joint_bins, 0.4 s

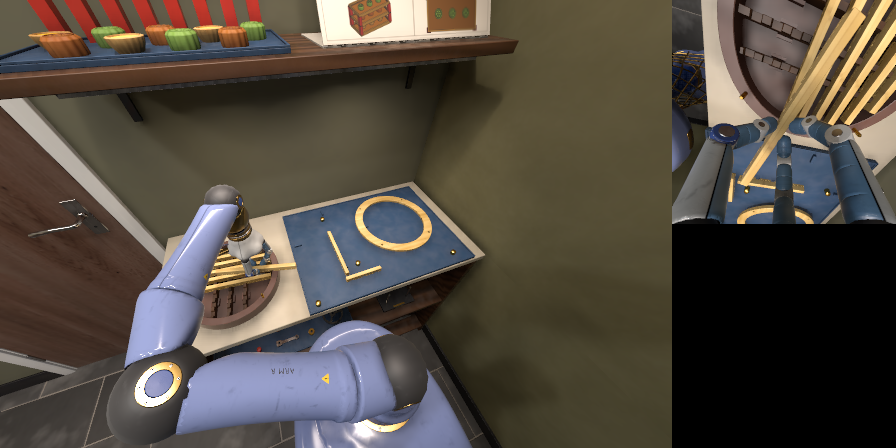R joints -85 67 -96 104 65 89 -4, 438 222 962, 0 -3 -100, 97 -26 1, 15, tips 0 -17 146, 13 7 145, -13 8 145. Torso joints 507. Base. Camera 15 125 1531, 65 -23 -73, -33 -94 0

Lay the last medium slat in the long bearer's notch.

121 136 141 93 139 132 143 20 128 128 128 128 128 128 128 128 128 129 128 128 128
